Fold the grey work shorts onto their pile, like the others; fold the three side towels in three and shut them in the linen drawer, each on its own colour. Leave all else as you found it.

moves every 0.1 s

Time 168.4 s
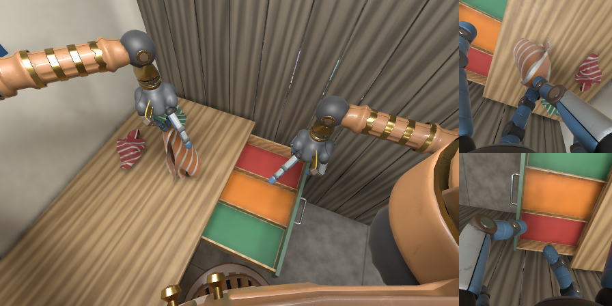C557 R570681351500600500448500586044t500468679i646500657m500532679r354500658e656598294 L447650372500600500430500428000t500508682i616500677m495493680r374500673e366566308 E485557

hold
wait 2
R498500503499501503500t500495500m500505500 L499497498500504500500
R497501509497502506500t500489500m500511500 L498495497500508500500
R494503515496502510500t500488500m500512500 L497493497500511500500
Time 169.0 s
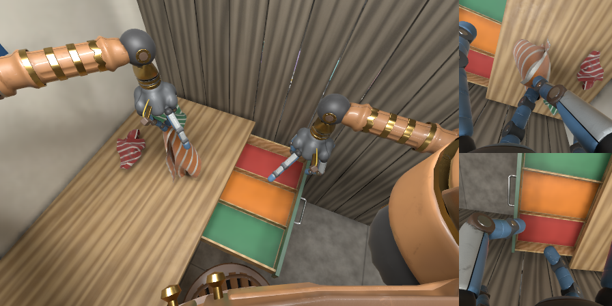C557 R569681353495600497450500586054t500463679i646500657m500536679r354500658e656599293 L447649372500600500426500433000t500508682i616500677m495493680r374500673e366566308 E485557

R491505519495503513500 L496492497500514500500
R489505521495504515500 L496491496500516500500
R487504520496504515500 L497492496500516500500e499494500
R485504518496503514500 L498492496500516500500e499494500
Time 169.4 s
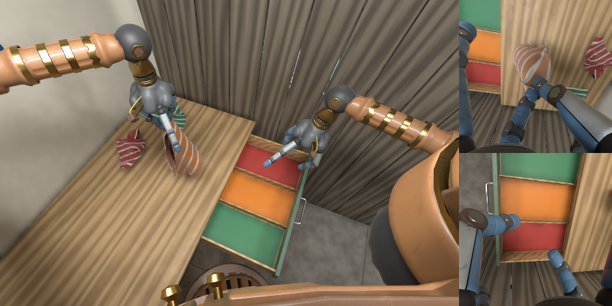C557 R564684363474596490455497589070t500455679i646500657m500545679r354500658e653607292 L446645371500600500412500452000t500508682i616500677m496493680r374500673e364563307 E485557

R483506516495503514500 L498492496500516500500e498496499
R482507515495504514500 L497492497500516500500e499496499
R481507514495504514500 L497493497500516500500e500497500
R480507512496504514500 L497494497500516500500e500499500
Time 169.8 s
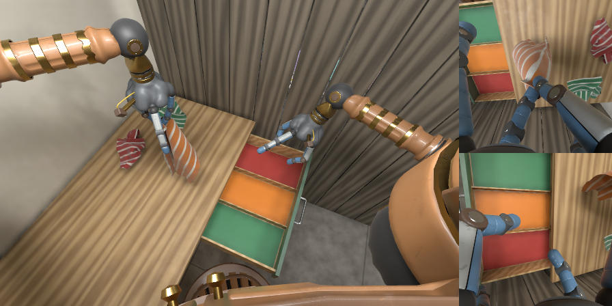C557 R556687370453587484460495592070t500455679i646500657m500545679r354500658e647616295 L445642370500600500403500476000t500508682i616500677m496493681r374500673e363561306 E485557

R479507510496504514500 L498495497500516500500e500498500
R477507508495504515500e481523504 L498496496500516500500e500499500
R477506508495503515500 L498494497500516500500
R478506509495503514500 L498496497500516500500
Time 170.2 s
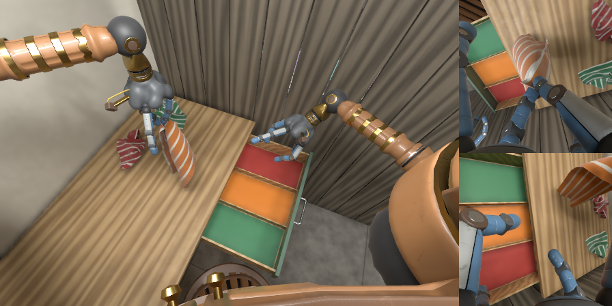C557 R545690375434572480466495594070t500455679i646500657m500545679r354500658e640627296 L445641369500600500400500501000t500508682i616500677m496493681r374500673e363560305 E485557

R477506509495504514500 L498497497500516500500
R475506509495504514500 L498496498500516500500
R473507509495504514500 L498496498500516500500e501498501
R470507508496504514500 L498497498500516500500e500498500
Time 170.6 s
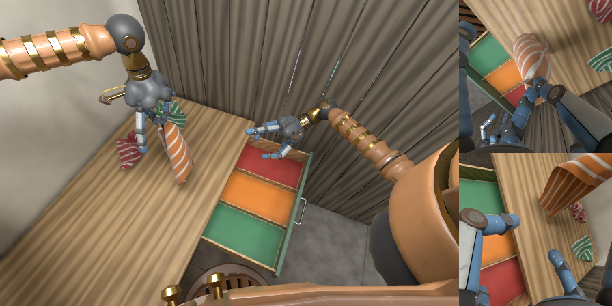C557 R534693380419554479472497596070t500455679i646500657m500545679r354500658e629638298 L444640369500600500403500526000t500508682i616500677m496493681r374500673e362560305 E485557

R467506507496504514500e472521508 L498498498500516499500
R466506506495504514500e470519509 L498498498500516499500
R467507505495504513500 L498498498501515500500
R473507504496504511500 L499499498500512500500
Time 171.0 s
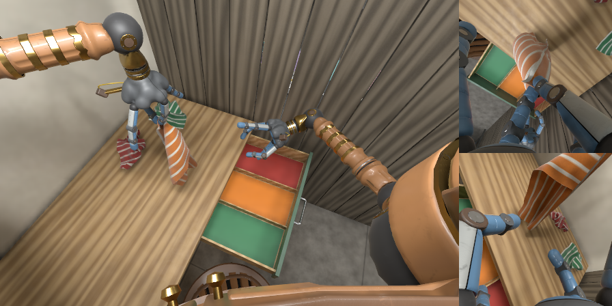C557 R519696383408533480478499598070t500455679i646500657m500545679r354500658e617647301 L444639369500600500413500549000t500508682i616500677m497493681r374500673e362560304 E485557

R481504502497503508500 L499499498500509500500
R491501500
R497499498
hold
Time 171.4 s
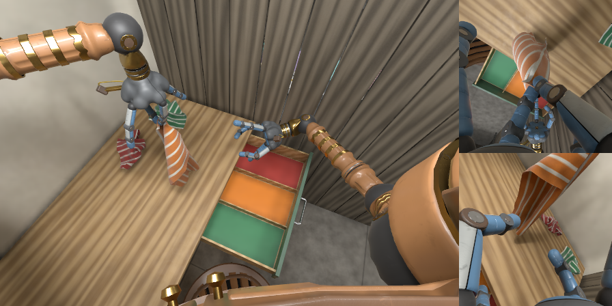C557 R514697384405526481480500598070t500455679i646500657m500545679r354500658e612650301 L444639369500600500417500556000t500508682i616500677m497493681r374500673e362560304 E485557

hold
hold
L499499499500501500500
hold
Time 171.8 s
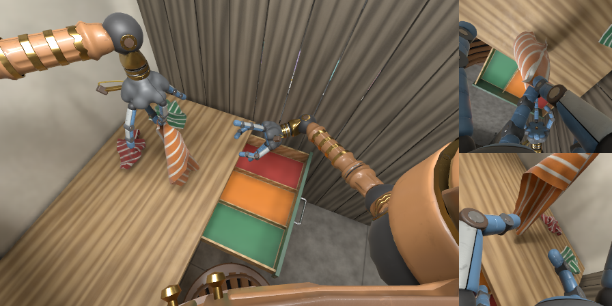C557 R514697384405526481481500598070t500455679i646500657m500545679r354500658e612650301 L444639369500600500417500556000t500508682i616500677m497493681r374500673e362560304 E485557

L499499498
R500499498
hold
hold
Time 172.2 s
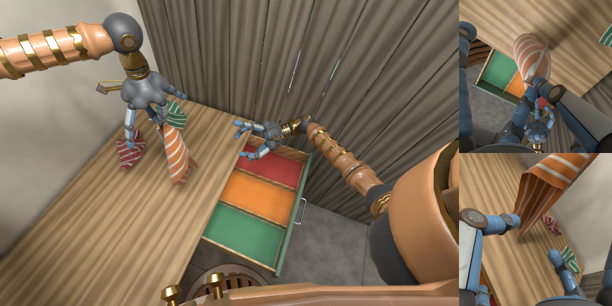C557 R514697384405526481481500598070t500455679i646500657m500545679r354500658e612650300 L444639369500600500417500556000t500508682i616500677m497493681r374500673e362560304 E485557

hold
hold
hold
hold
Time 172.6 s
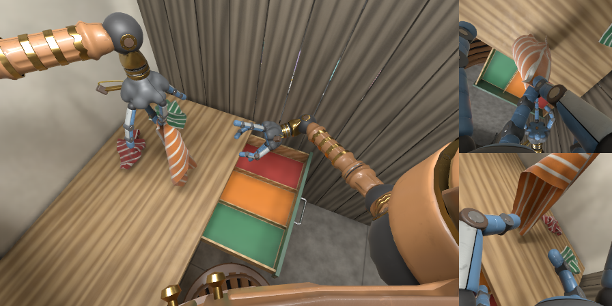C557 R514697384405526481481500598070t500455679i646500657m500545679r354500658e612650300 L444639369500600500417500556000t500508682i616500677m497493681r374500673e362560304 E485557

hold
hold
hold
hold
hold
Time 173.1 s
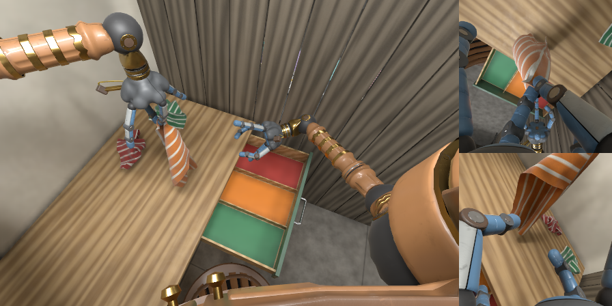C557 R514697384405526481481500598070t500455679i646500657m500545679r354500658e612650300 L444639369500600500417500556000t500508682i616500677m497493681r374500673e362560304 E485557

hold
hold
hold
hold
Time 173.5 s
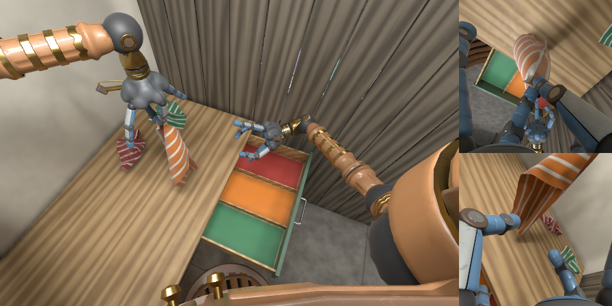C557 R514697384405526481481500598070t500455679i646500657m500545679r354500658e612650300 L444639369500600500417500556000t500508682i616500677m497493681r374500673e362560304 E485557

hold
hold
hold
hold
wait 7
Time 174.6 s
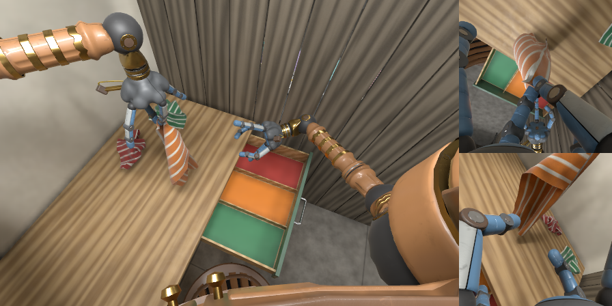C557 R514697384405526481481500598070t500455679i646500657m500545679r354500658e612650300 L444639369500600500417500556000t500508682i616500677m497493681r374500673e362560304 E485557

hold
hold
hold
hold
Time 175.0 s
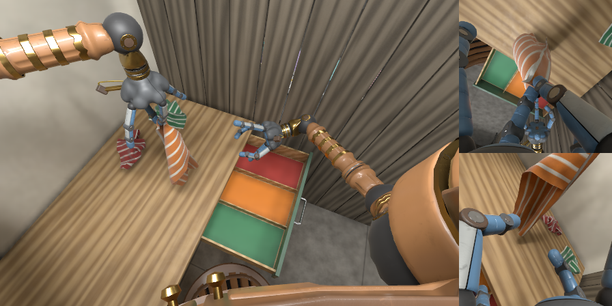C557 R514697384405526481481500598070t500455679i646500657m500545679r354500658e612650300 L444639369500600500417500556000t500508682i616500677m497493681r374500673e362560304 E485557

hold
hold
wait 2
R499498498 L499499498500503500500
R497497498500499501500 L499499497500507500500
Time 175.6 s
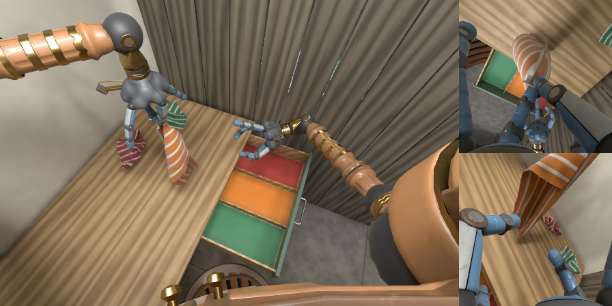C557 R514696384405526481481500598070t500455679i646500657m500545679r354500658e612650300 L444639369500600500419500558000t500508682i616500677m497493681r374500673e362560304 E485557

R496496497500497501500 L500499497500511500500
R495495497500497501500 L500499497501514500500e501500501
R495495499500497501500 L499500497501515500500e500498500
R495495498500497501500 L499499497500516500500
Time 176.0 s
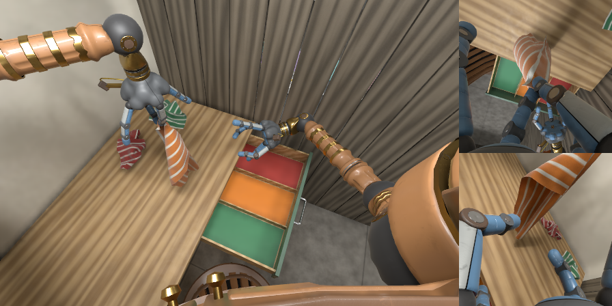C557 R512695384406524477476500597070t500455679i646500657m500545679r354500658e610649304 L444639368500600500432500573000t500506682i616500677m494493681r374500673e362560304 E485557

R495495497500497500500 L500499496500516500500
R495495497500497500500 L501498496501515500500
R495494498500497501500 L500499496501515500500
R495494498500497501500 L499499496500515500500
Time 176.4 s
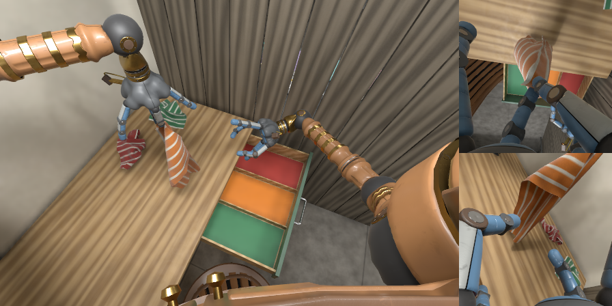C557 R510693383407524473472500596070t500455679i646500657m500545679r354500658e610648306 L444639367500600501452500588000t500507682i616500677m495493681r374500673e361560303 E485557

R495495498500497501500 L499499496500515500500e501500501
R495496498499498501500 L500500496500515500500e501499501
R495496498499498501500 L500500496500515500500e501500501
R494496498500497501500 L500499496500515500500e501501501
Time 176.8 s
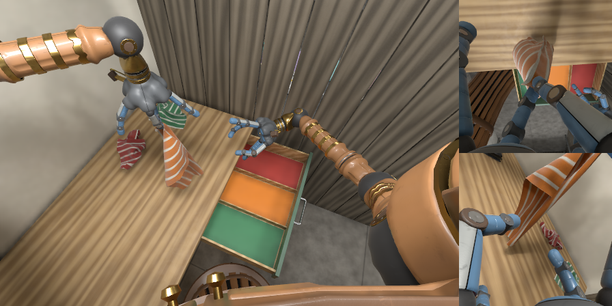C557 R508691383408522469468501595070t500455679i646500657m500545679r354500658e608647309 L444639366500600500474500596000t500507682i616500677m495493681r374500673e361560303 E485557

R494495498500497501500 L499498497500515500500e501502501
R495495498500497501500 L499499497500515500500e500501500
R495495498500497501500e495494513 L499500497500515500500
R494494498500497501500 L499500497500515500500
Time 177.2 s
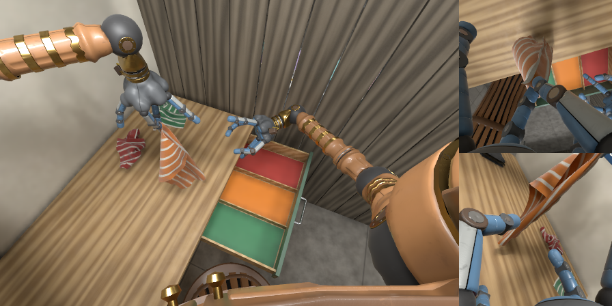C558 R506689382409520464463500593070t500455679i646500657m500545679r354500658e607646313 L444638365500600500497500600000t500507682i616500677m495493681r374500673e361559303 E485557

R495494498500497500500 L500499497500515500500
R501500498500501500500 L500499500500500500500
R504501499 L500499500500501500500
hold
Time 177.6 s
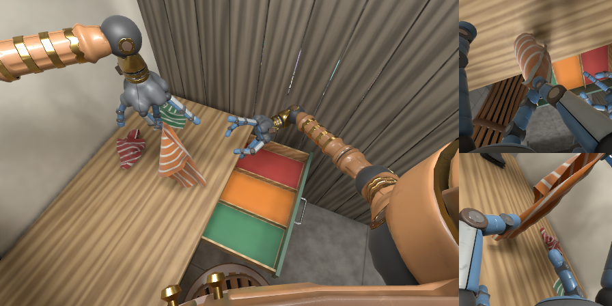C557 R506689382409520464463500593070t500455679i646500657m500545679r354500658e607646313 L445638366501600501498499600000t500507682i616500677m492494680r374500673e361559303 E485557

hold
hold
hold
hold
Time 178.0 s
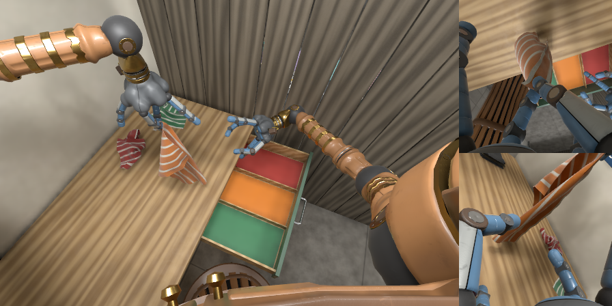C557 R506689382409520464463500593070t500455679i646500657m500545679r354500658e607646313 L445639366500600500498500600000t500507682i616500677m492494680r374500673e361559303 E485557

hold
hold
hold
hold
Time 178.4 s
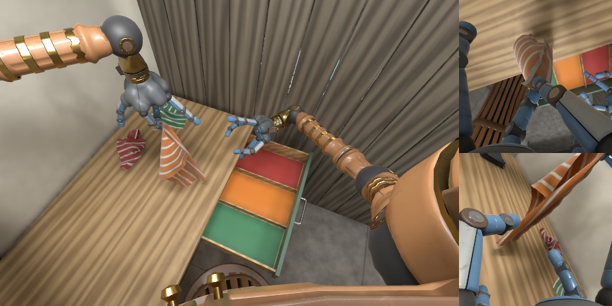C557 R506689382409520464463500593070t500455679i646500657m500545679r354500658e607646313 L445638366500600500498500600000t500507682i616500677m492494680r374500673e361559303 E485557

hold
hold
hold
hold
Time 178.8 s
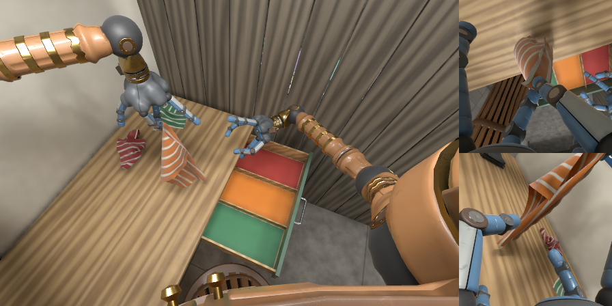C557 R506689382409520464463500593070t500455679i646500657m500545679r354500658e607646313 L445638366500600500498500600000t500507682i616500677m492494680r374500673e361559303 E485557

hold
hold
hold
hold
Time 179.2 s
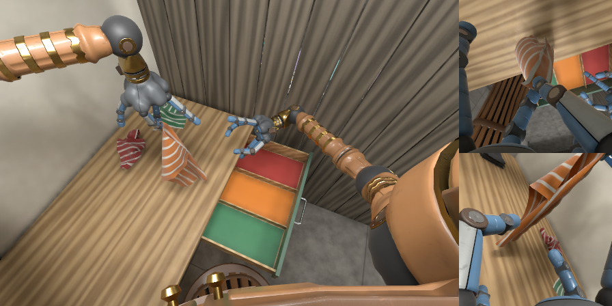C557 R506689382409520464463500593070t500455679i646500657m500545679r354500658e607646313 L445638366500600500498500600000t500507682i616500677m492494680r374500673e361559303 E485557

hold
hold
hold
hold
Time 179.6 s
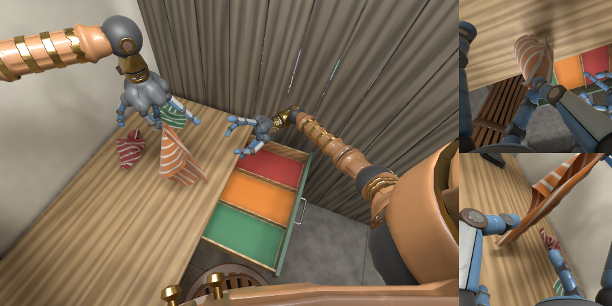C557 R506689382409520464463500593070t500455679i646500657m500545679r354500658e607646313 L445639366500600500498500600000t500507682i616500677m492494680r374500673e361559303 E485557

hold
hold
hold
hold
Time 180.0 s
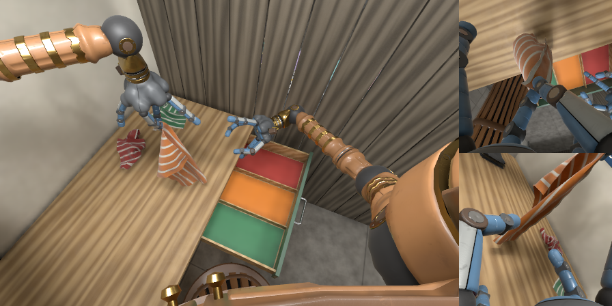C557 R506689382409520464463500593070t500455679i646500657m500545679r354500658e607646313 L445638366500600500498500600000t500507682i616500677m492494680r374500673e361559303 E485557

hold
hold
hold
hold
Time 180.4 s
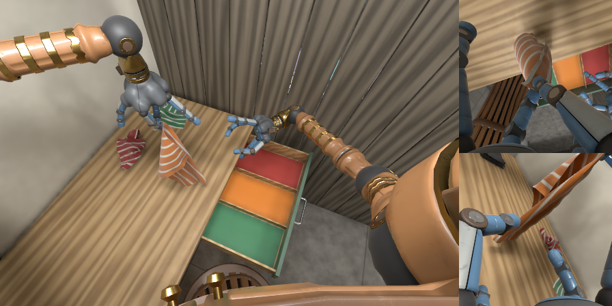C557 R506689382409520464463500593070t500455679i646500657m500545679r354500658e607646313 L445638366500600500498500600000t500507682i616500677m492494680r374500673e361559303 E485557

hold
hold
hold
hold
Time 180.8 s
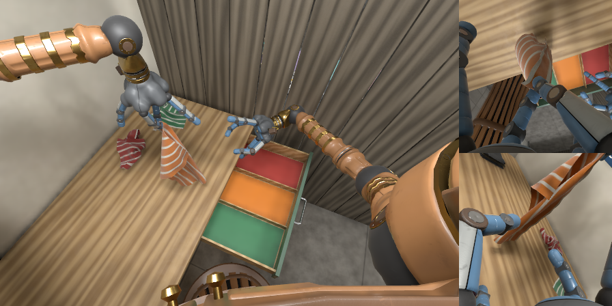C557 R506689382409520464463500593070t500455679i646500657m500545679r354500658e607646313 L445639366500600500498500600000t500507682i616500677m492494680r374500673e361559303 E485557

hold
hold
hold
hold
